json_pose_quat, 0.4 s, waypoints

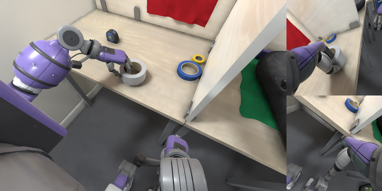R 248 -18 -28, -23 0 -97, 97 0 -23, 96, tips 15 -12 123, 21 106 124, 4 106 125, -13 107 122. L 440 274 51, 10 -13 -99, -64 75 -17, 15, tips 16 -30 124, 21 -63 126, 4 -58 124, -12 -60 122. Camera 176 33 435, 46 25 -85, 48 -88 0
{"right": {"position": [0.248, -0.018, -0.028], "rotation": [0.082, -0.702, -0.703, 0.082], "gripper": 0.096, "thumb": [0.015, -0.012, 0.123], "index": [0.021, 0.106, 0.124], "middle": [0.004, 0.106, 0.125], "ring": [-0.013, 0.107, 0.122]}, "left": {"position": [0.440, 0.274, 0.051], "rotation": [0.026, -0.343, 0.936, -0.079], "gripper": 0.015, "thumb": [0.016, -0.030, 0.124], "index": [0.021, -0.063, 0.126], "middle": [0.004, -0.058, 0.124], "ring": [-0.012, -0.060, 0.122]}}

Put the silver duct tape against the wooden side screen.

{"left": {"position": [0.453, 0.195, 0.075], "rotation": [0.030, -0.338, 0.937, -0.082], "gripper": 0.000, "thumb": [0.019, -0.062, 0.110], "index": [0.020, -0.040, 0.117], "middle": [0.004, -0.052, 0.121], "ring": [-0.012, -0.055, 0.120]}}
